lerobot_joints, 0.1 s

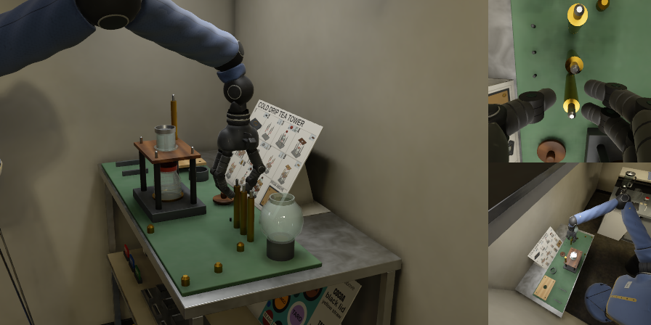R joints 120 34 -129 98 -67 21 -39, 813 -262 127, 0 0 -100, -99 -16 0, 31, tips 0 -28 176, 15 26 178, -15 26 178. Torso joints 603. Base. Camera 482 -1605 643, 24 92 -31, 97 -25 1
{"j1.pos": 120.0, "j2.pos": 34.2, "j3.pos": -128.7, "j4.pos": 97.7, "j5.pos": -66.7, "j6.pos": 21.2, "j7.pos": -39.4, "grip.pos": 20, "thumb_x.pos": 0.0, "thumb_y.pos": -27.7, "thumb_z.pos": 176.4, "index_x.pos": 15.2, "index_y.pos": 26.4, "index_z.pos": 177.9, "middle_x.pos": -15.2, "middle_y.pos": 25.6, "middle_z.pos": 177.8, "t1.pos": 602.7, "forward.pos": 0.0, "left.pos": 0.0, "turn_left.pos": 0.0}

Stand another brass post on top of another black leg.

{"j1.pos": 120.1, "j2.pos": 34.2, "j3.pos": -128.7, "j4.pos": 97.8, "j5.pos": -66.7, "j6.pos": 21.2, "j7.pos": -39.4, "grip.pos": 17, "thumb_x.pos": 0.0, "thumb_y.pos": -23.7, "thumb_z.pos": 176.4, "index_x.pos": 15.2, "index_y.pos": 22.4, "index_z.pos": 177.9, "middle_x.pos": -15.2, "middle_y.pos": 21.6, "middle_z.pos": 177.8, "t1.pos": 602.7, "forward.pos": 0.0, "left.pos": 0.0, "turn_left.pos": 0.0}
